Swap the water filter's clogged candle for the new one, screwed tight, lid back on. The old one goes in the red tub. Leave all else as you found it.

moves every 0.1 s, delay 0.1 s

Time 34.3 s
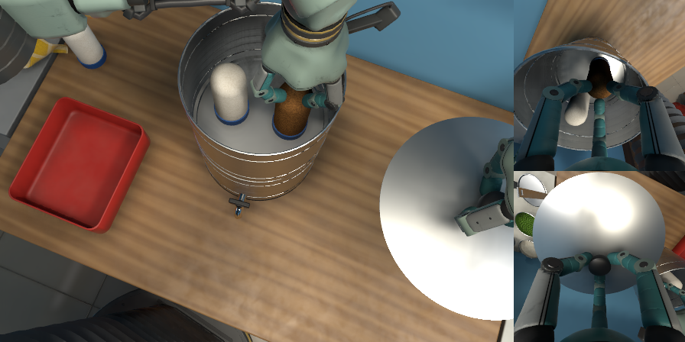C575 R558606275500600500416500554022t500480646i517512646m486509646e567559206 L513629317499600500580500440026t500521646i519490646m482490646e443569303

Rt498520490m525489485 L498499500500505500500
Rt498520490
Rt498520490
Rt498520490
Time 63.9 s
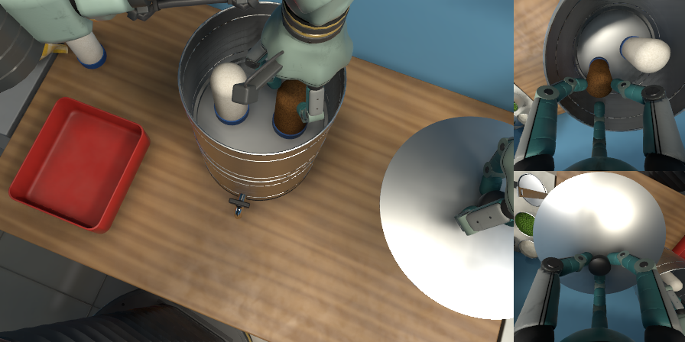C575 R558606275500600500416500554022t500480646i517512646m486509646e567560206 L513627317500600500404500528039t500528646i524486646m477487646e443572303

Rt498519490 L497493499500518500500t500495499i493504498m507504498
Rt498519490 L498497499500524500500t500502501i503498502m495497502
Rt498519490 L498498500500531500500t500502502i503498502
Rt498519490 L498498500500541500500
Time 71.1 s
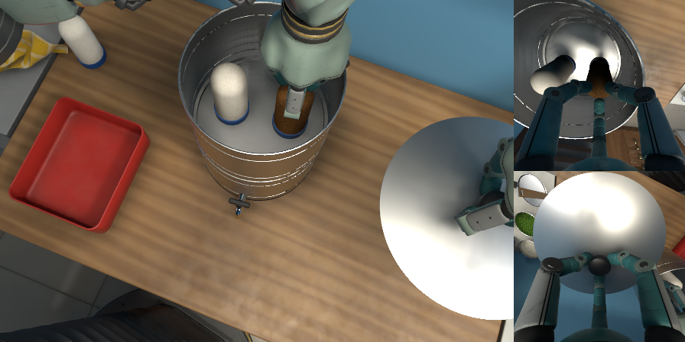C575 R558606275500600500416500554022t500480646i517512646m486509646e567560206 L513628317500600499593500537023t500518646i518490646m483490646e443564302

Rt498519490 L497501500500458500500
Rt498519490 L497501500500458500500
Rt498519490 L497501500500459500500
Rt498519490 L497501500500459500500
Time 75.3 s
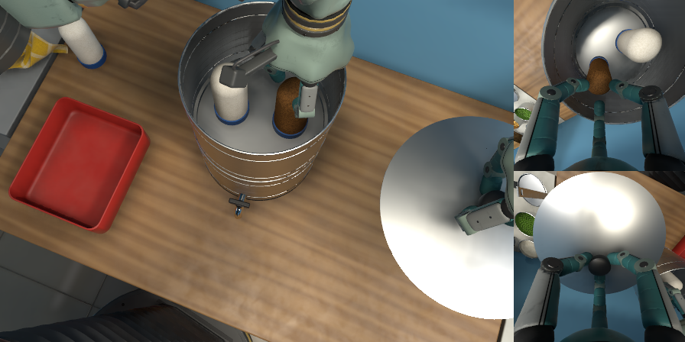C575 R558606275500600500416500554022t500480646i517512646m486509646e567560206 L513625317500600500415500552035t500525647i522487647m478487647e443566303

Rt498519490 L498498500500558500500
Rt498519490 L498499500500558500500
Rt498519490 L498499500500558500500
Rt498519490 L498498499500559500500
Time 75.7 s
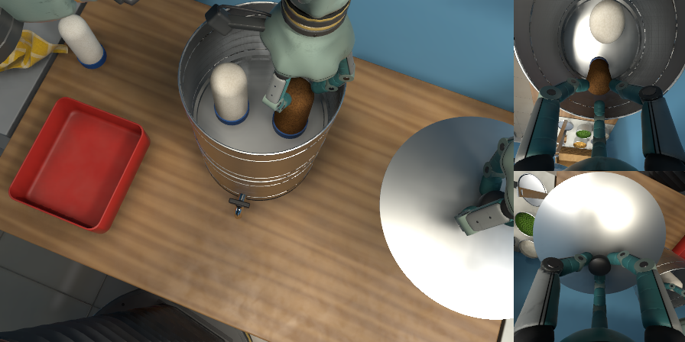C575 R558606275500600500416500554022t500480646i517512646m486509646e567560206 L513625317500600500470500595035t500525647i522487647m478487647e443564302

Rt498520490 L498498499500559500500
Rt498520490 L498498499500559499500
Rt498519490 L498499499499558500500
Rt498519490 L497499499500558500500
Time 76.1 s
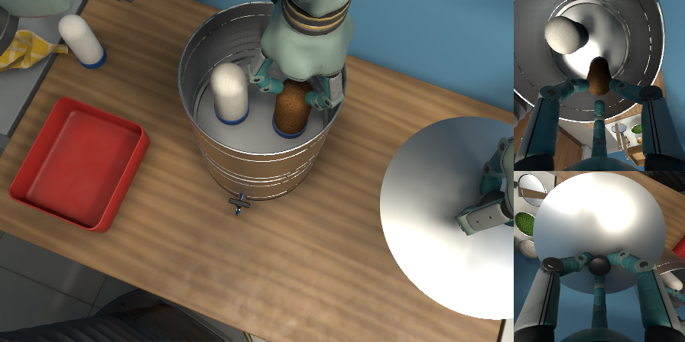C575 R558606275500600500416500554022t500480646i517512646m486509646e567560206 L513624317500600500542500591035t500525647i522487647m478487647e443562302

Rt498519490 L498499499500558500500
Rt498520490 L498499499500558499500
Rt498520490 L498499499500558500500
Rt498519490 L498499499500558500500
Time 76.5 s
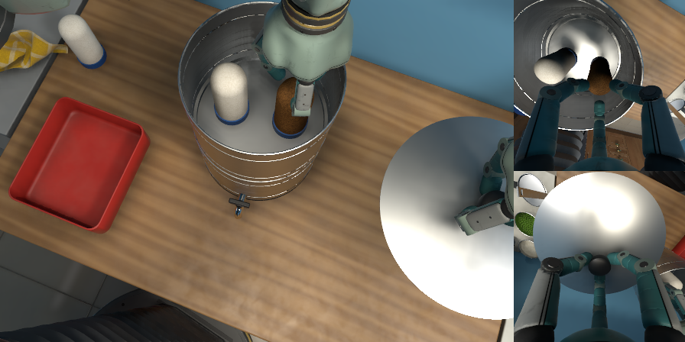C575 R558606275500600500416500554022t500480646i517512646m486509646e567560206 L513625317500600500591500541035t500525647i522487647m478487647e443560302

Rt498519490 L498499499500559500500
Rt498519490 L498498499500559500500
Rt498520490 L498498499500559500500
Rt498520490 L498498498500558500500
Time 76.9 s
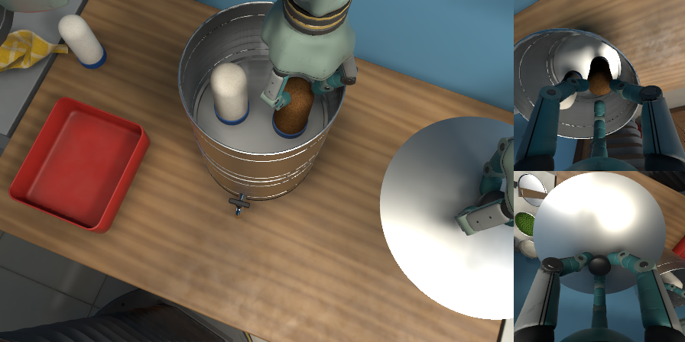C575 R558606275500600500416500554022t500480646i517512646m486509646e567560206 L513625318500600500595500470035t500525647i522487647m478487647e444559301

Rt498520490 L498499499500558499500
Rt498519490 L497499499500558500500
Rt498519490 L497499499500558500500
Rt498520490 L498499499500555500500
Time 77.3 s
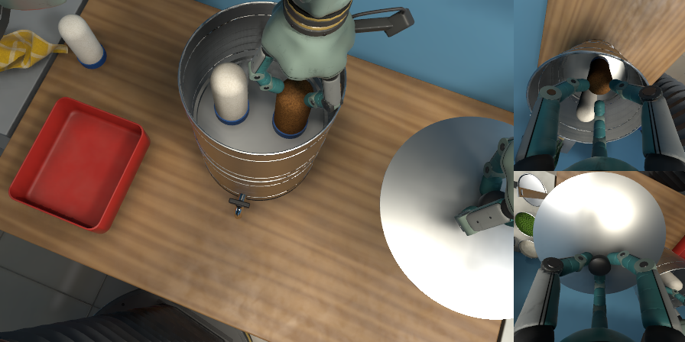C575 R558606275500600500416500554022t500480646i517512646m486509646e567560206 L513625317500600500551500414035t500525647i522487647m478487647e444558301

Rt498520490 L498499499499550500500
Rt498520490 L498499499500541500500
Rt498519490 L497498499500532500500
Rt498519490 L497501499500524500500
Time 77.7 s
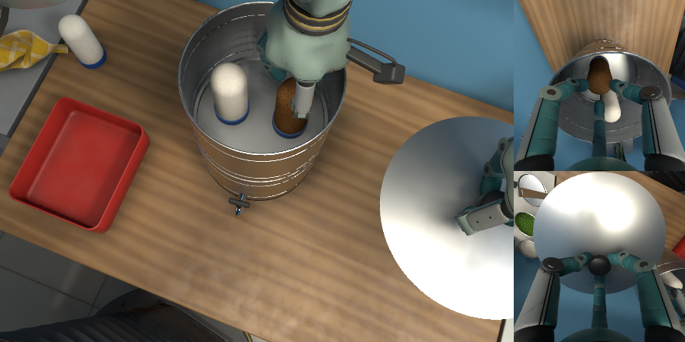C575 R558606275500600500416500554022t500480646i517512646m486509646e567560206 L513625317499600500491500400035t500525647i522487647m478487647e444557300

Rt498520490 L497505499500520500500
Rt498520490 L498509499500515500500
Rt498520490 L498509499
Rt498520490 L498506499
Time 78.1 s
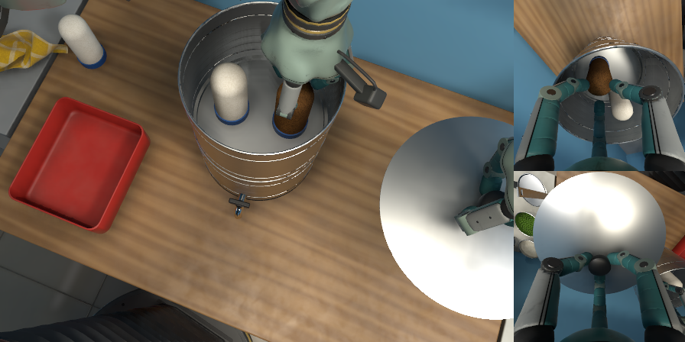C575 R558606275500600500416500554022t500480646i517512646m486509646e567560206 L513626317499600500464500407035t500525647i522487647m478487647e444558300

Rt498520490
Rt498520490
Rt498520490 Lt500499500i499500500m501501500
Rt498520490 Lt500495500i496502500m505503500
Rt498520490
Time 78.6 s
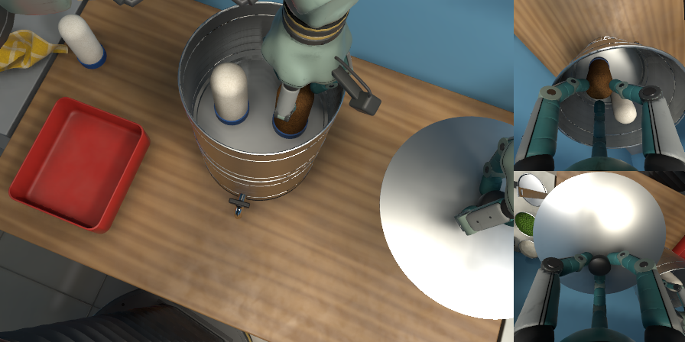C575 R558606275500600500416500554022t500480646i517512646m486509646e567560206 L513628317499600500462500408035t500525647i522487647m478487647e444559301

Rt498520490 Lt500495500i496502500m505503500
Rt498520490 Lt500498499i498501499m503501499
Rt498520490 Lt500494497i492505496m508505496
Rt498520490
Rt498520490 Lt500493498i492505497m509505496
Rt498520490
Rt498520490
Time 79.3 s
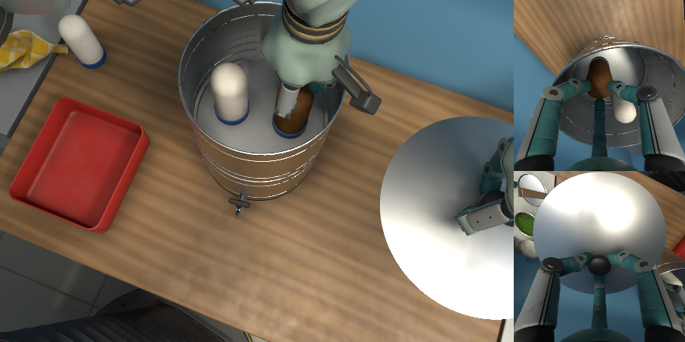C575 R558606275500600500416500554022t500480646i517512646m486509646e567560206 L513628317499600500462500407028t500521646i520489646m481490647e444559301

Rt498520490
Rt498520490
Rt498520490
Rt498520490 L498501499500497500500
Rt498520490 L498501499500493500500
Rt498520490 L498501499500485500500
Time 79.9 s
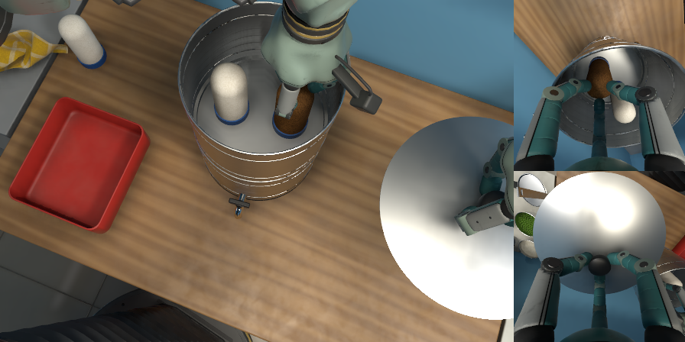C575 R558606275500600500416500554022t500480646i517512646m486509646e567560206 L513628317499600500464500407027t500521647i520489647m482490647e444559301

Rt498520490 L498501499500477500500
Rt498520490 L498501499500470500500
Rt498520490 L498501499500464500500
Rt498520490 L498501499500460499500
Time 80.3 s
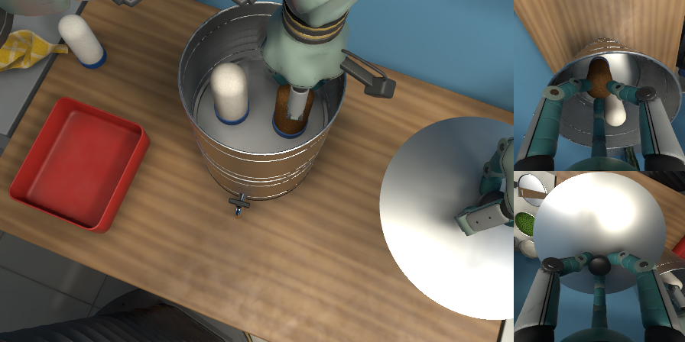C575 R558606275500600500416500554022t500480646i517512646m486509646e567560206 L513628317499600500492500400026t500521647i520490647m483489647e444559301

Rt498520490 L498502499500459499500
Rt498520490 L498501499500459500500
Rt498520490 L498501499500459500500
Rt498520490 L498501500500458500500
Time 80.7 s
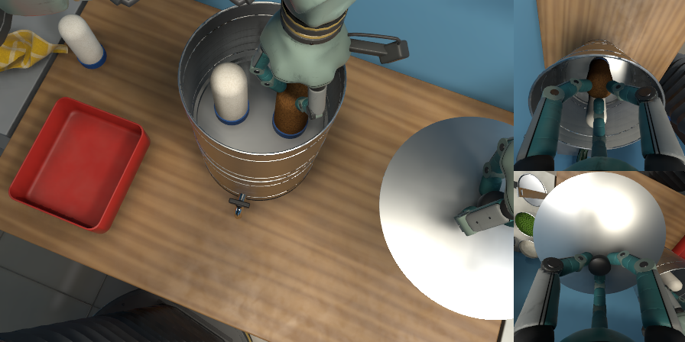C575 R558606275500600500416500554022t500480646i517512646m486509646e567560206 L513628317499600500540500408026t500521647i520490647m483489647e444560301

Rt498520490 L498502500500458500500
Rt498520490 L498501500500458500500
Rt498520490 L498501500500459500500
Rt498520490 L498501500500459499500
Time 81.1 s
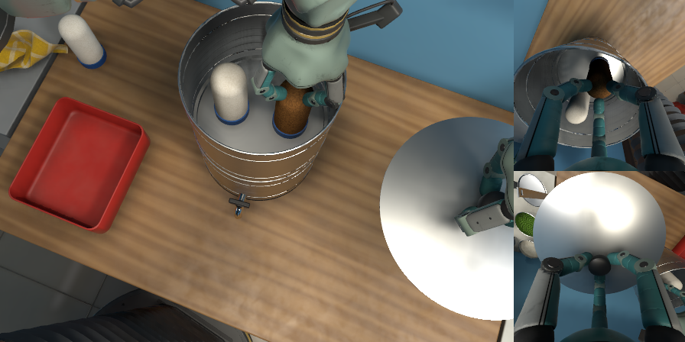C575 R558606275500600500416500554022t500480646i517512646m486509646e567560206 L513628317499600500580500440026t500521647i520490647m483489647e444560301

Rt498520490 L498501500500459499500
Rt498520490 L498501500500458500500
Rt498520490 L498502500500458500500
Rt498520490 L498502500500458500500
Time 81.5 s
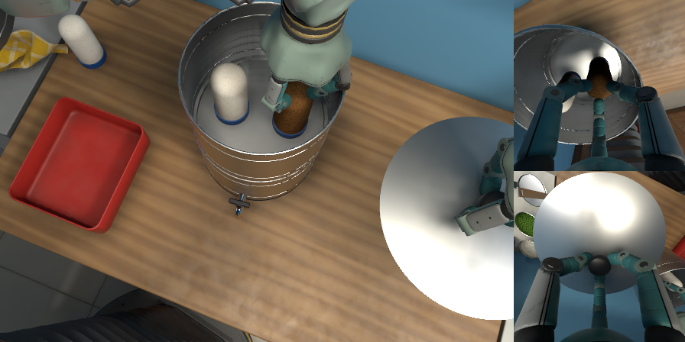C575 R558606275500600500416500554022t500480646i517512646m486509646e567560206 L513628317500600499599500486026t500521647i519490646m483489647e444561301

Rt498520490 L498501500500459500500
Rt498520490 L498501500500459500500
Rt498520490 L498502500500459500500
Rt498520490 L497502500500458500500
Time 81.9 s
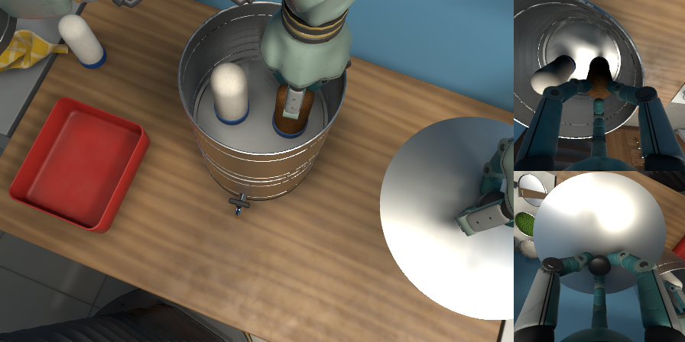C575 R558606275500600500416500554022t500480646i517512646m486509646e567560206 L513628317500600499593500536026t500520646i519490646m483489647e444561301

Rt498520490 L497501500500458500500
Rt498520490 L497501500500458500500
Rt498520490 L497502500500458500500
Rt498520490 L497502500500459500500
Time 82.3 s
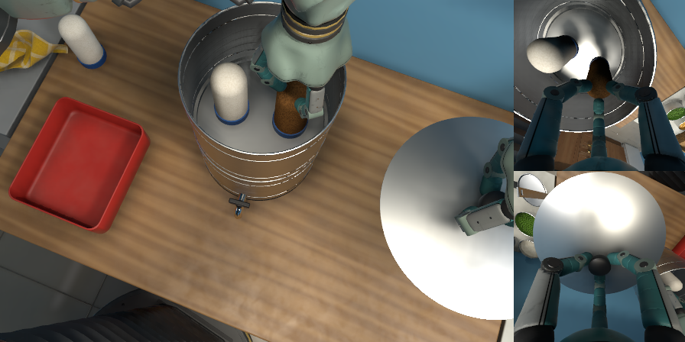C575 R558606275500600500416500554022t500480646i517512646m486509646e567560206 L513628317500600499564500577026t500520646i519490646m483489647e443562302

Rt498520490 L497501500500459500500
Rt498520490 L497501500500459500500
Rt498520490 L497501500500458500500
Rt498520490 L497502500500458501500
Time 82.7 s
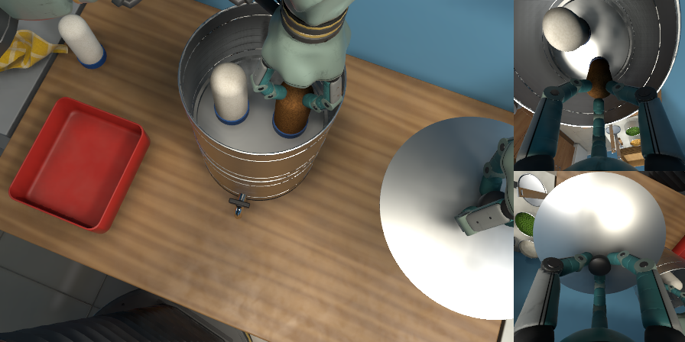C575 R558606275500600500416500554022t500480646i517512646m486509646e567560206 L513628317501600500513500599026t500520646i519490646m483489647e443563302

Rt498520490 L497502500500458501500
Rt498520490 L497501500500458500500
Rt498520490 L496501500500459500500
Rt498520490 L496502500500459500500
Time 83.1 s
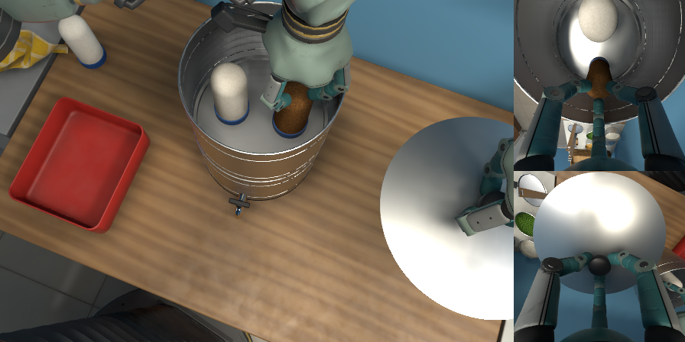C575 R558606275500600500416500554022t500480646i517512646m486509646e567560206 L513628317501600500469500595026t500520646i519490647m483489647e443563302

Rt498520490 L497502500500459501500
Rt498520490 L497502499500458500500
Rt498520490 L497502499500458500500
Rt498520490 L496501499500458500500
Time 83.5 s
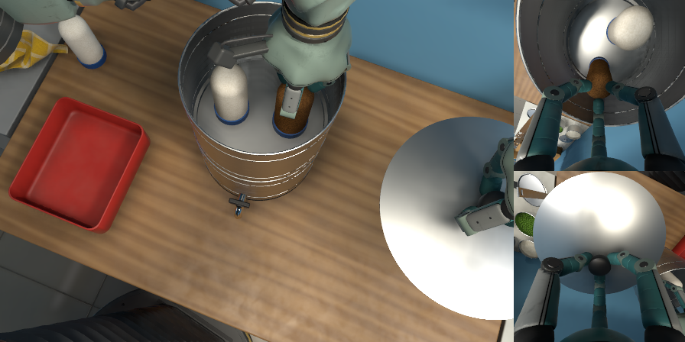C575 R558606275500600500416500554022t500480646i517512646m486509646e567560206 L513628317501600500427500568025t500520646i519490646m483489647e443564302

Rt498520490 L497501499500458501500
Rt498520490 L497502499500458501500
Rt498520490 L497502499500459500500
Rt498520490 L497501499500461500500
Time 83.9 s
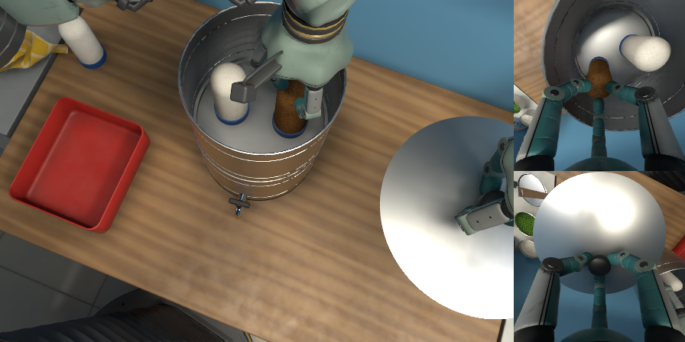C575 R558606275500600500416500554022t500480646i517512646m486509646e567560206 L513627317500600501403500523025t500520646i519490646m483489647e443565303

Rt498520490 L497501499500464500500
Rt498520490 L497502499500470500500
Rt498520489 L497502499500477500500
Rt498520489 L497502499499486500500
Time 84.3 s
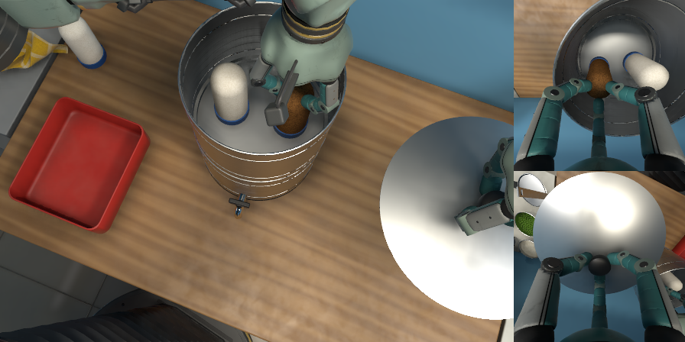C575 R558606275500600500416500554022t500480646i517512646m486509646e567560206 L513627317500600501402500482025t500520646i519490647m483489647e443566303

Rt498520490
Rt498520490
Rt498520490 L497502499500499500500
Rt498520490
Rt498520489
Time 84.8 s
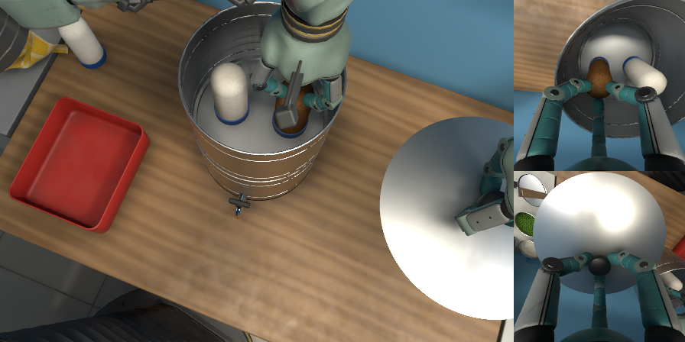C575 R558606275500600500416500554022t500480646i517512646m486509646e567560206 L513627317500600500404500473025t500520646i519490647m483489646e443566303

Rt498520489
Rt498520490 L497500499t500497498i494502497m505504497
Rt498520490 L497497499t500501500i498500499m501502499
Rt498520490 L498493499500503501500t500505500i502498500m496499500
Rt498520490 L498490499500509501500t500506501i503497501m494498501
Rt498520490 L498490499500515500500i504497501m494497501
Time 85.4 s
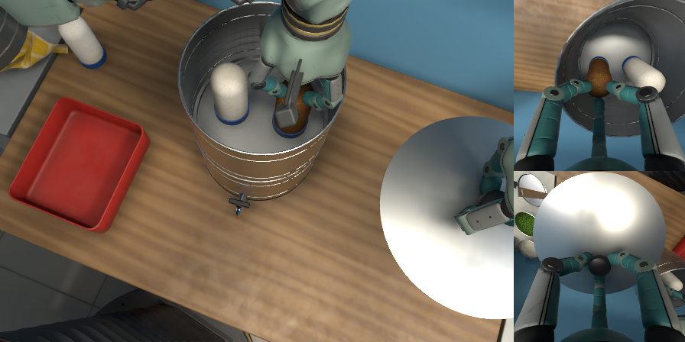C575 R558606276500600500416500554022t500480646i517512646m486509646e567560206 L513626317500600500403500475027t500522646i519489646m482489646e443566303

Rt498520489 L497493499500518500500
Rt498520489 L497496499500524499500
Rt498520490 L498498499500533500500
Rt498520490 L498499499500543500500
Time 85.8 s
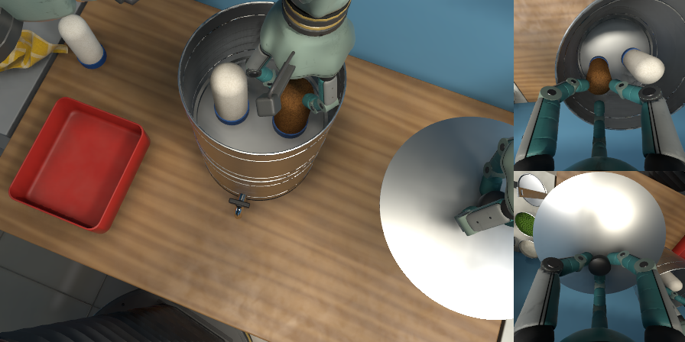C575 R558606275500600500416500554022t500480646i517512646m486509646e567560206 L513624317500600500400500500036t500525647i522487647m478487647e443564302

Rt498520490 L498499499500551500500
Rt498520490 L498499499500556500500
Rt498520490 L498499499500558500500
Rt498520490 L498499499500558500500
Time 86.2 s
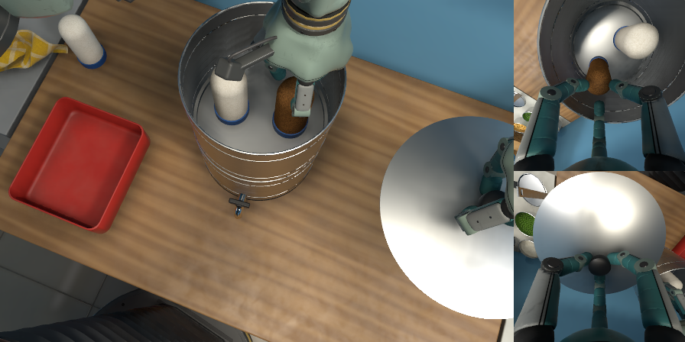C575 R558606275500600500416500554022t500480646i517512646m486509646e567560206 L513625317500600500419500559036t500525647i522487647m478487647e443562302

Rt498520489 L498498499500558499500
Rt498520489 L498499499500559499500
Rt498520490 L497499499500559500500
Rt498520490 L498499499500559500500
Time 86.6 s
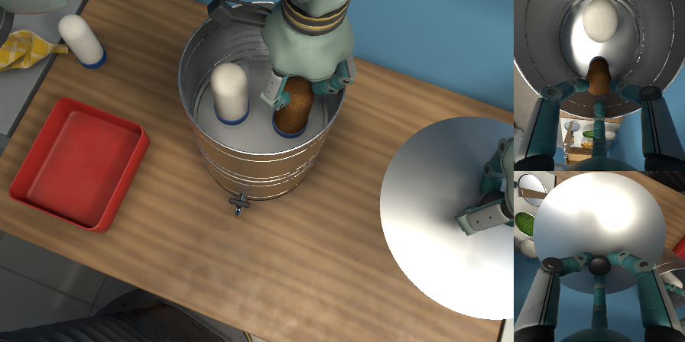C575 R558606275500600500416500554022t500480646i517512646m486509646e567560206 L513625317500600500488500599036t500525647i522487647m478487647e443560302

Rt498520490 L498498499500558500500
Rt498520490 L498498499500558500500
Rt498520490 L498499499500558500500
Rt498520490 L498499499500558500500
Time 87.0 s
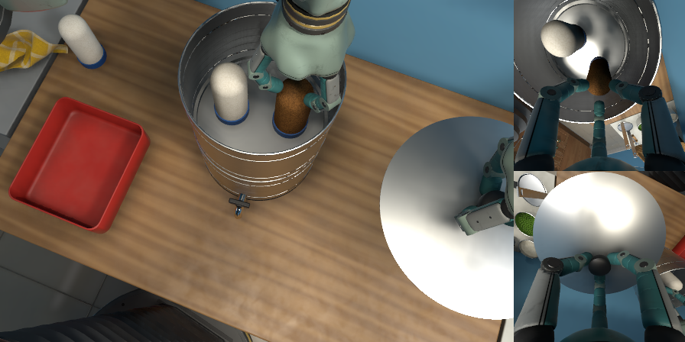C575 R558606275500600500416500554022t500480646i517512646m486509646e567560206 L513625318500600500557500582036t500525647i522487647m478487647e444559301

Rt498520490 L498499499500559500500
Rt498520490 L498498499500559499500
Rt498520490 L497499499500559499500
Rt498520490 L497499499500558500500
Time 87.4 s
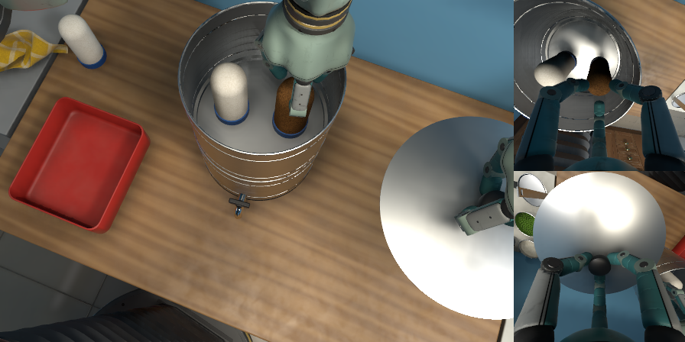C575 R558606275500600500416500554022t500480646i517512646m486509646e567560206 L513625317500600499595500532036t500525647i522487647m478487647e444559301

Rt498520490 L497499499500558500500
Rt498520490 L498498498500558500500
Rt498520490 L498498498500558500500
Rt498520490 L498498499500559500500
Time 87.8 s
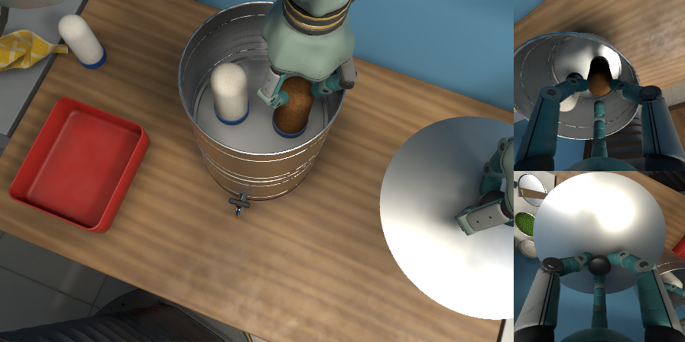C575 R558606275500600500416500554022t500480646i517512646m486509646e567560206 L513625317500600500592500462036t500525647i522487647m478487647e444558300

Rt498520490 L498498499500559500500
Rt498520490 L497498500500558499500
Rt498520490 L497499499500558499500
Rt498520490 L497499499500555500500
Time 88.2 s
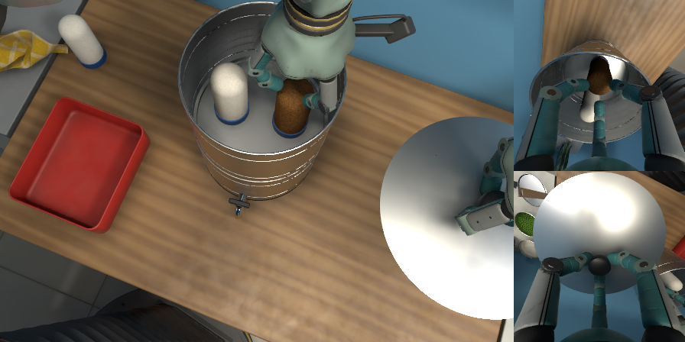C575 R558606275500600500416500554022t500480646i517512646m486509646e567560206 L513624317500600500543500410036t500525647i522487647m478487647e444557300

Rt498520490 L498499499500551500500
Rt498520490 L499499499500541500500
Rt498520490 L498499499500531500500
Rt498520490 L498502499500524500500
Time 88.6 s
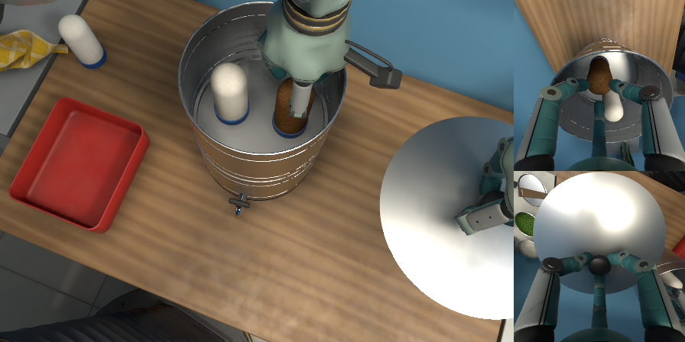C575 R558606275500600500416500554022t500480646i517512646m486509646e567560206 L513625317500600500482500402036t500525647i522487647m478487647e444556300

Rt498520490 L498505499500520500500
Rt498520490 L498508499500515500500
Rt498520490 L498508499500508500500
Rt498520490 L497506499
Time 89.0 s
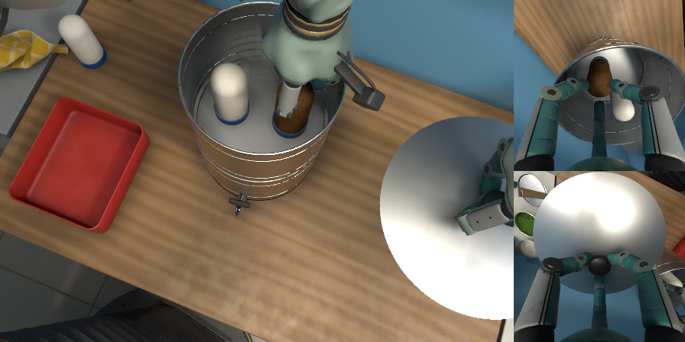C575 R558606275500600500416500554022t500480646i517512646m486509646e567560206 L513627317500600500463500407036t500525647i522487647m478487647e444557300

Rt498520490
Rt498520490
Rt498520490 Li499501500m501501500
Rt498520490 Li495503500m505503500
Rt498520490
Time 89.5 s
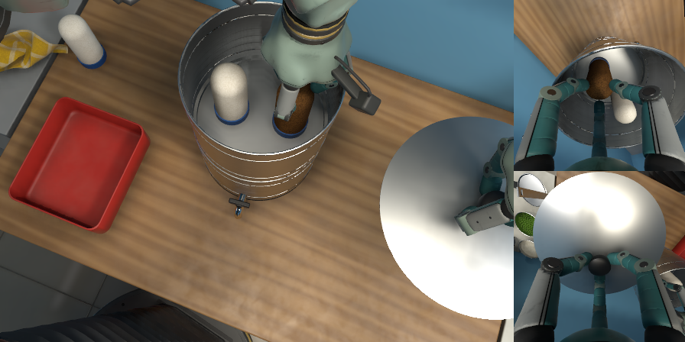C575 R558606275500600500416500554022t500480646i517512646m486509646e567560206 L513628317499600500462500408034t500525647i522487647m479488647e444558300

Rt498520490 Li499501500m505503500
Rt498520490 L498499499t500496499i495503498m504502498
Rt498520490 Lt500493498i492505496m507504496
Rt498520490 Li491505496
Rt498520490 Lt500494498i491505496m508504497
Rt498520490 Lm508504497
Rt498520490 L498499499500497500500
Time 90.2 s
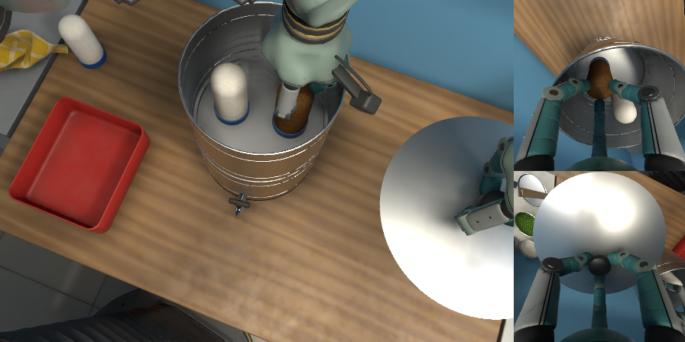C575 R558606275500600500416500554022t500480646i517512646m486509646e567560206 L513628317499600500462500407031t500524647i521488647m480489647e444558300

Rt498520490 L498500499500492500500
Rt498520490 L498501499500485500500
Rt498520490 L498501499500478500500
Rt498520490 L498501499500470500500i490503496
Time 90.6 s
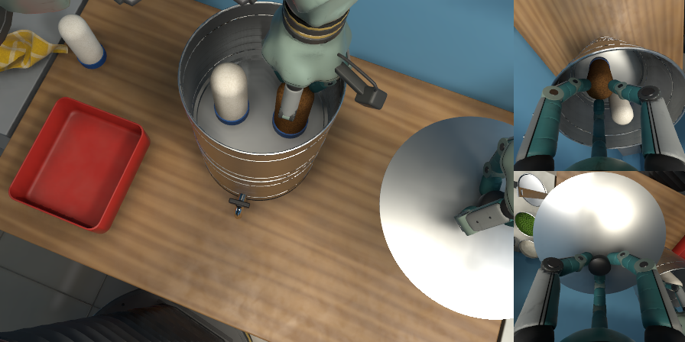C575 R558606275500600500416500554022t500480646i517512646m486509646e567560206 L513628317499600500473500404031t500524646i521489647m481488647e445558300

Rt498520490 L498501499500464500500
Rt498520490 L498501499500460500500
Rt498520490 L498501499500459499500m507506496
Rt498520490 L498501499500459499500i490502496
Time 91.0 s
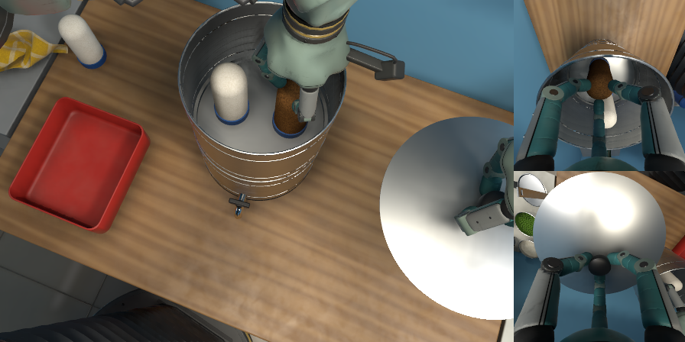C575 R558606275500600500416500554022t500480646i517512646m486509646e567560206 L513628317499600500517500401031t500524646i521489647m481488647e445559300

Rt498520490 L498501499500459500500
Rt498520490 L498501499500459500500
Rt498520490 L498501499500459500500
Rt498520490 L498501499500459500500
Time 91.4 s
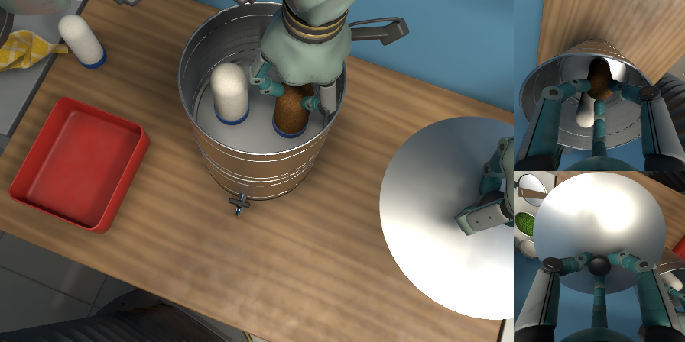C575 R558606275500600500416500554022t500480646i517512646m486509646e567560206 L513628317499600500562500422031t500523646i520489647m480488647e445559300

Rt498520490 L498501499500458500500
Rt498520490 L498501499500458500500
Rt498520490 L498501499500459500500
Rt498520490 L498501500500459500500
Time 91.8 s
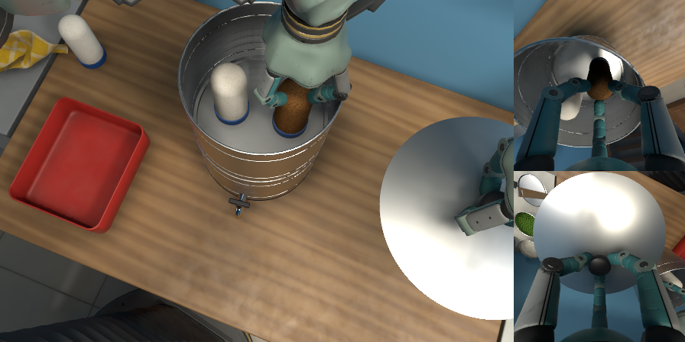C575 R558606275500600500416500554022t500480646i517512646m486509646e567560206 L513628317500600499592500462031t500523646i520488647m480488646e444559301

Rt498520490 L498501500500459500500
Rt498520490 L498501500501458500500
Rt498520490 L498501500501458500500
Rt498520490 L498501500501459500500
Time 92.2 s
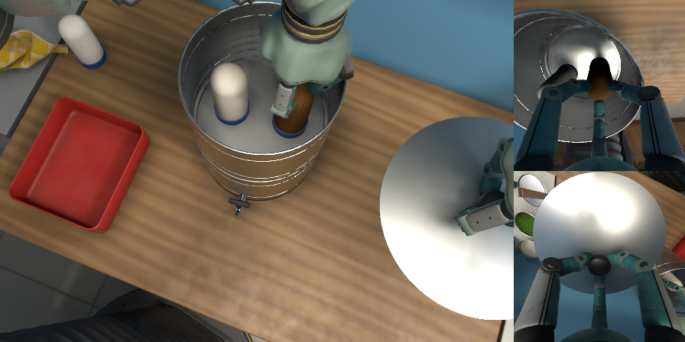C575 R558606275500600500416500554022t500480646i517512646m486509646e567560206 L513628317500600499599500512031t500523646i520488647m480488647e444560301

Rt498520490 L498501500500459500500i492505497m508505497
Rt498520490i472485482 L498500500500459500500
Rt498520490 L498501500500458500500
Rt498520490 L498501500500458500500
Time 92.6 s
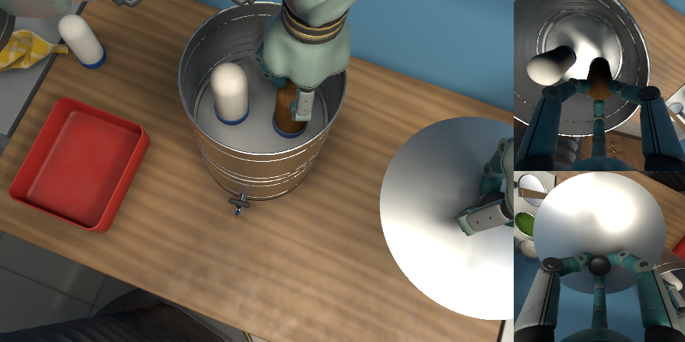C575 R558606275500600500416500554022t500480646i517512646m486509646e567560206 L513628317500600499581501558031t500523646i521489647m481487646e444560301

Rt498520490 L498501500501459500500
Rt498520490 L498501500501459500500
Rt498520490 L497501501501459500500i490504496m507507497
Rt498520490 L497501501500458499500
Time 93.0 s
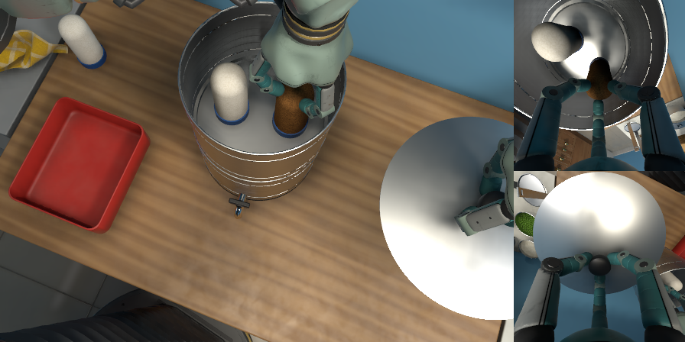C575 R558606275500600500416500554022t500480646i517512646m486509646e567560206 L513628317500600500543500590031t500523646i521489647m481487646e444560301

Rt498520490 L497501501500458499500
Rt498520490 L497501500500459500500
Rt498520490 L497501500500459500500
Rt498520490 L498501500500459500500
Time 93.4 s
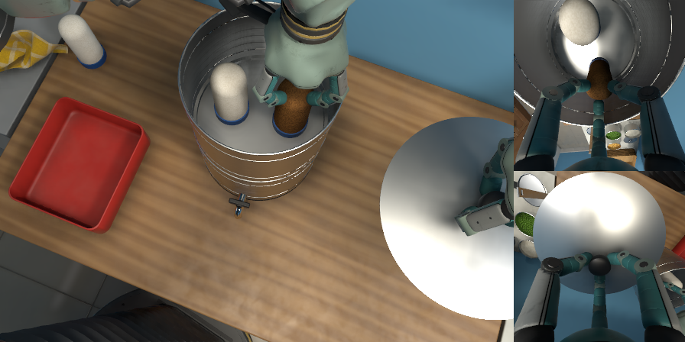C575 R558606275500600500416500554022t500480646i517512646m486509646e567560206 L513628317500600500494500600030t500523646i521489647m481488647e443561302

Rt498520490 L498501500500459500500
Rt498520490 L498502500500459500500i490503497m507507497
Rt498520490 L497501500500458500500
Rt498520490 L497501500500458500500
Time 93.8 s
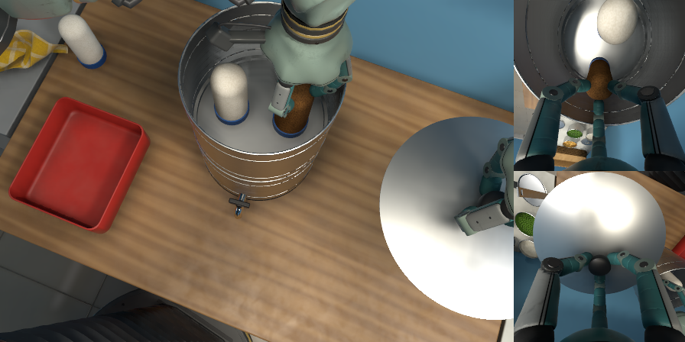C575 R558606275500600500416500554022t500480646i517512646m486509646e567560206 L513628317501600500446501584030t500523646i521489647m481488647e443562302

Rt498520490 L497501500500459501500
Rt498520490 L498501500500459501500
Rt498520490 L498501500500459500500
Rt498520490 L497501499501458500500
